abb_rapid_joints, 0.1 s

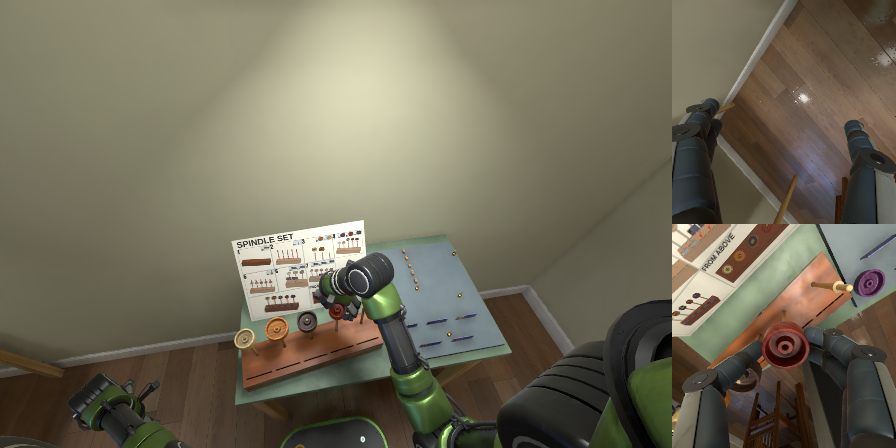R joints -19 -5 130 25 -93 148, 409 -59 1023, 0 0 -100, -51 -86 0, 41, tips 0 -29 145, 12 29 146, -12 29 146. L joints 54 3 75 -6 -92 -14, 322 558 740, 30 29 -91, -71 -57 -42, 126, tips 0 75 145, 12 -74 147, -12 -74 147. Torso joints 713. Base. Head -9 49. Camera 110 -10 1716, 65 -10 -75, -15 -99 0
T_ROB_R: MoveAbsJ [-18.8,-4.6,130.2,24.9,-92.8,147.8], vmax, fine, tool0;
T_ROB_R: g_MoveTo 40.6;
T_ROB_R: Set_thumb [0.0,-28.8,145.0];
T_ROB_R: Set_index [11.5,28.9,146.4];
T_ROB_R: Set_middle [-11.5,28.9,146.4];
T_ROB_L: MoveAbsJ [54.4,3.0,74.8,-5.6,-92.2,-13.8], vmax, fine, tool0;
T_ROB_L: g_MoveTo 126.1;
T_ROB_L: Set_thumb [0.0,75.2,145.4];
T_ROB_L: Set_index [11.5,-74.1,146.5];
T_ROB_L: Set_middle [-11.5,-74.1,146.5];
Set_torso [713.1];
Set_base [0.0,0.0,0.0];
Set_head [-8.7,48.7];

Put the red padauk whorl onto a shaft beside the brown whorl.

T_ROB_R: MoveAbsJ [-18.7,-5.1,129.7,24.9,-91.9,147.2], vmax, fine, tool0;
T_ROB_R: g_MoveTo 25.8;
T_ROB_R: Set_thumb [0.0,-19.6,142.9];
T_ROB_R: Set_index [11.5,19.2,144.4];
T_ROB_R: Set_middle [-11.5,20.2,144.5];
Set_base [0.0,-0.1,0.0];
